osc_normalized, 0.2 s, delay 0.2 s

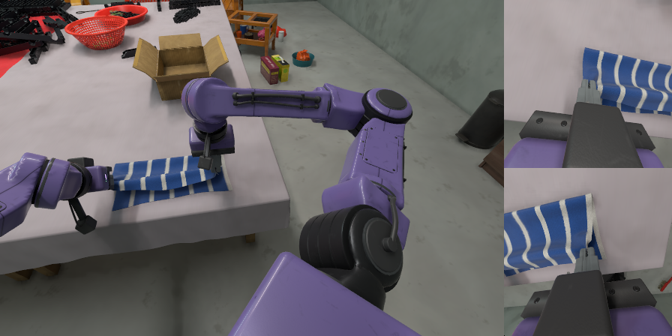R 413 -356 60, 12 -8 -99, -71 -70 -3, 3. L 595 -167 61, 45 -46 -76, -71 -71 0, 2. Camera 96 -65 510, 39 -55 -74, -82 -57 0

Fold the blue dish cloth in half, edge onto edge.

[0.000, 0.000, 0.000, 0.000, 0.000, 0.000, 0.89, -0.002, -0.003, 0.000, 0.000, 0.009, 0.009, 1.00]
